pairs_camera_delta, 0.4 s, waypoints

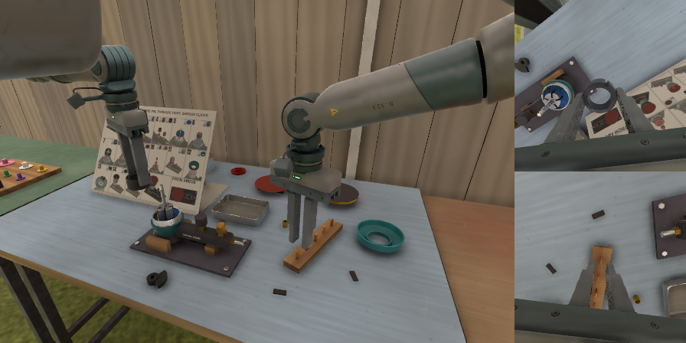R 90 140 568, 2 91 42, -74 -26 61, 20. L -295 10 674, 2 91 42, -69 -29 66, 58. Base. Camera 431, -2 -91 -42

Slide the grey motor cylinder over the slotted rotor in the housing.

R: position x=+0 y=+0 z=+0 | L: position x=+49 y=-36 z=-45 rotation rx=-0.7 ry=-26.7 rz=-12.3 grip=-6
